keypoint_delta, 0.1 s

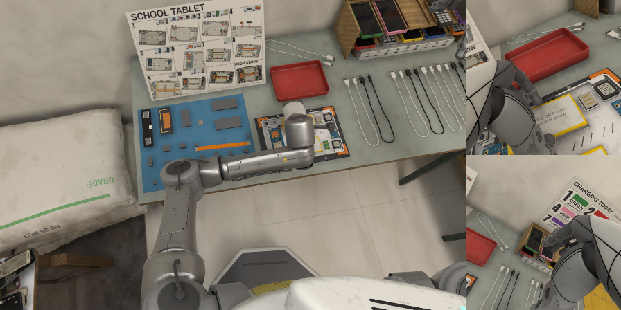R 430 490 461, 0 100 0, -6 0 100, 104, tips 9 -10 133, 25 112 135, 7 113 135, -11 113 131. L 216 927 473, 25 97 6, 17 1 -99, 29, tips 14 -19 123, 17 -80 123, 7 -48 68, -11 -46 60. Base. Camera 956, -1 93 36, 100 1 0

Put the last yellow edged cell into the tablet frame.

R500500500 L497503501503499514508500484t499492499i501508497m500500500r500500500 B500500500
